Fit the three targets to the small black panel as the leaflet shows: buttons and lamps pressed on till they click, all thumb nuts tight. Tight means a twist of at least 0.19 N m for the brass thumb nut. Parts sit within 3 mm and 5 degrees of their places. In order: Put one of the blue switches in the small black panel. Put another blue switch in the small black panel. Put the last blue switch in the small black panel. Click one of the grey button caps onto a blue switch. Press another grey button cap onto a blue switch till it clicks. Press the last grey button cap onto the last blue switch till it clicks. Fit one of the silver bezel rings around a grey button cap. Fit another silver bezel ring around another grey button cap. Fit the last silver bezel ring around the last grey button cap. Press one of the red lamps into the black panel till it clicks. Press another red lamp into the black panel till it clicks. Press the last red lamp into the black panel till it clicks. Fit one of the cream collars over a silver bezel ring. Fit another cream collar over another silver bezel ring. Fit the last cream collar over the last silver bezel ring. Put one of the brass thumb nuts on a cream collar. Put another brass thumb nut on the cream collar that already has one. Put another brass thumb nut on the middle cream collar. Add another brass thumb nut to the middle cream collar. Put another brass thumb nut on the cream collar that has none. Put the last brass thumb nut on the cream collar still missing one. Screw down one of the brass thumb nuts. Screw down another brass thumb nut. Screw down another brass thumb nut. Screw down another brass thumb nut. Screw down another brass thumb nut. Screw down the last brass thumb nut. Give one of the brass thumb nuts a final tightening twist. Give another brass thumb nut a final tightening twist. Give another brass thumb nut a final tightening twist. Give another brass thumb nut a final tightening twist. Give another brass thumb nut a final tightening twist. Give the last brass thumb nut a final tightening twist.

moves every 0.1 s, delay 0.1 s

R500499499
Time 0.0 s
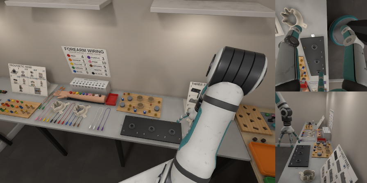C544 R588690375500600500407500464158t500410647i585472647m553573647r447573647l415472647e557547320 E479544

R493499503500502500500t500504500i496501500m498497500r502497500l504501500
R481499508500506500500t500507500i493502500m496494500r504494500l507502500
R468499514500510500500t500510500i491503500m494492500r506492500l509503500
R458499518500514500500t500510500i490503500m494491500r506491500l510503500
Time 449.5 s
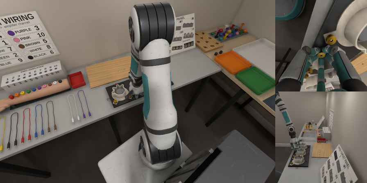C553 R499696395501597524505476597020t500482648i518494647m511515647r490514648l482494647e509545334 E463554

Rt500528480i464512470m478470470r521471470l536512470
Rr521472472l534511472
Rt500526482i466509473m478472472l534508473
hold
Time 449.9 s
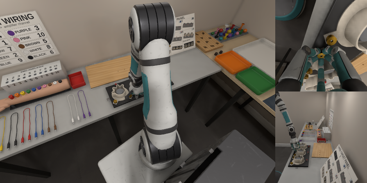C553 R499696394501597523505477597017t500484646i516496646m511513646r490513646l484497646e509545335 E463554

Rl534506474
R501497501
hold
hold
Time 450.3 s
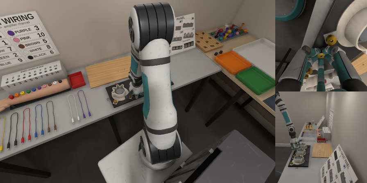C553 R499696395501597523505477597017t500484646i516496646m511513646r490513646l484497646e509545335 E463554

R501497501501507500500
R501497501502515500500
R501497501502518500500i466509473m476473472l534505474
R500497501502519500500
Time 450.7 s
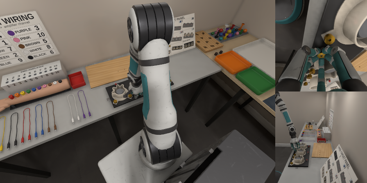C553 R500696395506597523524476594017t500484646i516494646m513511646r493514645l484497646e508545335 E463554

R500497501502519500500m474475472r518471474l534503474
R500497501502519500500
R500498502501519500500i467513472m471476471r514471475l531508476
R501500502501520499500i467514472m474480476r512473478l530513476
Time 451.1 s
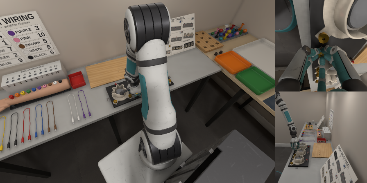C553 R499696395512597523545474585014t500483646i515492646m512509644r496512644l487491645e506545335 E463554

R501500502501520499500
R501500502500519500500
R501500502500519500500t501526482i468514473r510471477l531511475
R502501502500518500500t501526482i470515474m473481477r510470476l533509473
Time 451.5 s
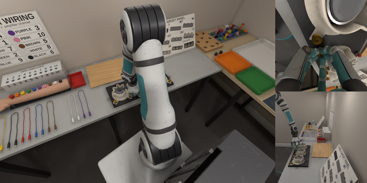C553 R499695395520596519568473568013t500485645i511492645m512508644r496515645l483496646e504546336 E463554

R503501501500512500500t501524483i472516475m473482477r509468475l535507472
Rt501524484i474517476m473483477r509467474l536505472
hold
Rt501523484i475518477m472484477r508466473l538504471
R501499500500500500500t501523484i476518477m472485478r507465473l538503471
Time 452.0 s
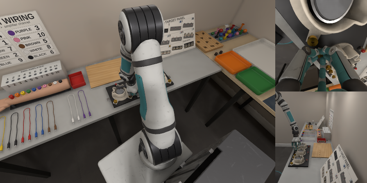C553 R499695395521596518573472563013t500486645i510491644m511507644r496515645l482496647e503547336 E463554

hold
Rt501523484i477519478r506464472l538503470
hold
R501499500500500500500t501523484i478519479m472486478r506463471l539503469
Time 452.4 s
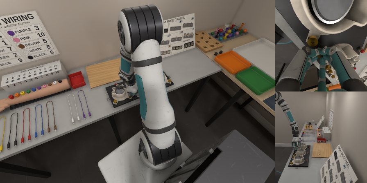C553 R498695395521596519572472564012t500486645i510493644m509508644r495515646l481495647e502547336 E463554

Rt501523484i479519479
Rt501522485i480519480r506462470l540503469
Rt501522485i480517482m475485479
R501499500500500500500
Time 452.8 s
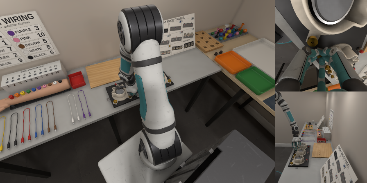C553 R498695395521596519571471564012t500487644i509496643m506510644r493514646l481494647e502547336 E463554

Rt501522485i481515483m477484479r507462469l540506468
hold
Rt501522485i483515485m478484480
hold
Rt500513492i489507492m489489490r507475483l525505485
Rt500501499i499501499m499499499r500497499l503501499
Rt500499500i501500500m500501500r500501500l500499500
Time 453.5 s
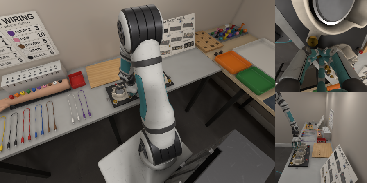C553 R498695395521596520570471565012t500486645i509497643m506510644r492514646l481494647e502547336 E463554

Rm501501500r499501500l500499500
Rt500500499i501500500m501501500r499501500l500499499
Rt500499499i502500500m501502500r499501500l500499499
R501500499t500496499i505499500m502504500r497504500l498498499
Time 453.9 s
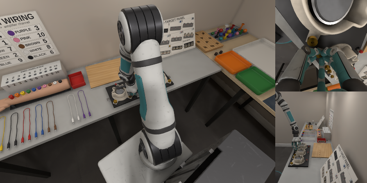C553 R498695395521596519571471565015t500484645i510496643m507512644r491515646l478493648e502547335 E463554

Rt500496500i506498501l498498499
Rt500498500i504499500r496505500l498498499
Ri501499500m501501500r498502500l499500500
R502498498499500501500t500496501i506498502m505505501r497503500l498500500
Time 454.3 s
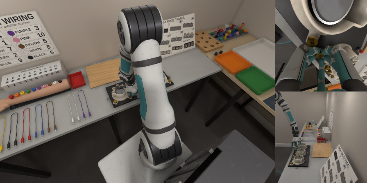C553 R498695395521596519571471564023t500481644i515495643m508515644r488519646l476491647e502547335 E463554

R503496497498497502500t500492502i510497503m508508502r495504500l496500500
R504491496498492502500t500491502i511497503
R502483495498487502500m506507502
R499482496499487501500i505498501m504505501
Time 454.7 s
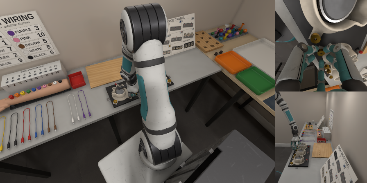C553 R499691394516597519564475573039t500472646i525492646m516522646r484523646l473491647e505544332 E463554

R499490498m502502501
R500497500500498500500
R501500500
hold
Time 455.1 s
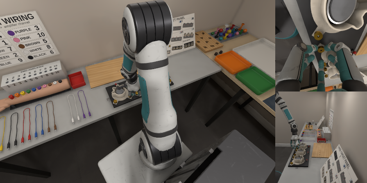C553 R498689393515597519559475577042t500471647i527491646m518524647r483523646l472491647e506542329 E463554

hold
hold
R501500499
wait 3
R498493497499497500500t500503500i498501500m497497499r501498500l503501500
R496487496498492500500t500505500i496502500m496495499r502497500l505502500
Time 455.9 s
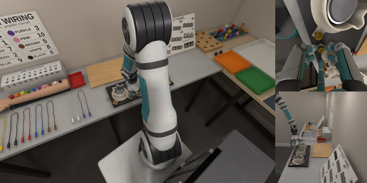C553 R498688393515597519558476578041t500472647i527491646m517524647r483523646l473491647e506542329 E463554

R496489497496482501500
R498495498494473501500t500503500i496501500m498497500r502497500l504501500
R498498498495469501500t500503499i497501499m498497499r502497499l504501498
R498499498495468501500t500501500i500500501m500500501r500500501l501500500
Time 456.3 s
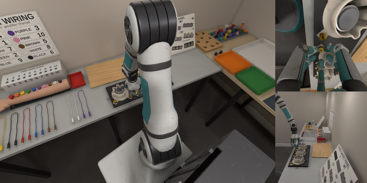C553 R496685392508598516527482594031t500477646i523493646m514519646r486520646l478493646e508540326 E463554

R497499498496467501500i500500501m500500501r499500500
R497499498497467501500t500505498i493502497m496494497r504495497l507502497
R498499497497467502500t500499500i499500500m500499500r501499500l500500501
R498499497498467502500l499500501
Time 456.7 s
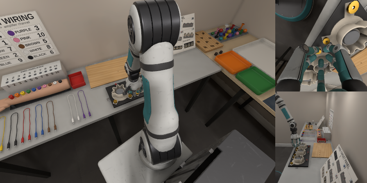C553 R494685391498599512474488596026t500479645i520493645m512516645r487518645l481494646e510540326 E463554

R498499498499466503500l497499502
R497499498499466503500t500499501m501502501
R497500498500466503500
R497500498502466503500m500501500
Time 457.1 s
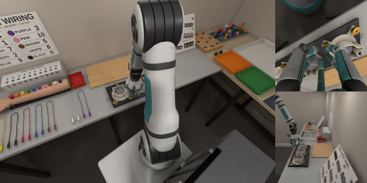C553 R492685390489599508436487576030t500477647i522493647m513518647r487519646l479493647e511540327 E463554

R498500497502466504500
R498500497503466504500
R498500498504467504500
R497500498504470504500
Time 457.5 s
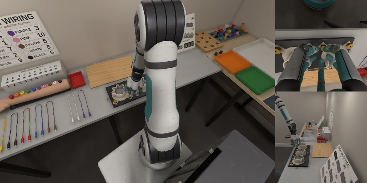C553 R491686389480598505409480535030t500477647i522493647m513519647r487519646l479493647e513541329 E463554

R498503498503478504500
R499509497502487502500
R499509498501494501500
hold
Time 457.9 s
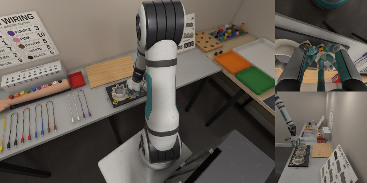C553 R490689388476597503404476513030t500477647i522493647m513519647r487519646l479493647e513542332 E463554

hold
hold
R499508499500498500500
R496516500500496500500
R496516501500494500500
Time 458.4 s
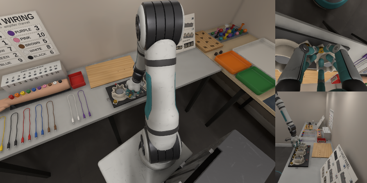C553 R489691389476597503404476511030t500477647i522493647m513519647r487519646l479493647e512545335 E463554

R498511501500494500500
R499506499
R499503499t500502500i498501500m499499500r501499500l502501500
Rt500506500i495502500m497496500r503496500l506502500
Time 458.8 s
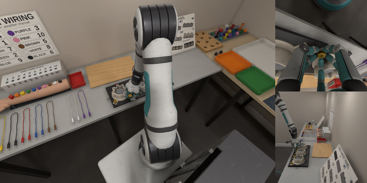C553 R488696389476597501403476505030t500477647i522493647m513519647r487519646l479493647e511547338 E463554

R499500500t500509500i492503500m495493500r505493500l509503500
Rt500505500i492503500m494492500r506492500l506502500
Rt500501500m500500499r499500500l501500499
Rt500507496i491503495m494492494r505493495l510504494
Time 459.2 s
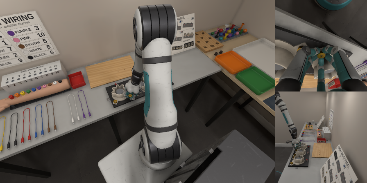C553 R487696389476597501403476505021t500482648i517495648m512515649r489515648l483494648e511547338 E463554

Rt500518489i478507484m485481484r514481484l524509483
Rt500526483i468510473m479472474r521472474l535513473
Rt500527481i466510471m478470471r522470471l536513470
Rt500526482i467509472m477471472l535513471
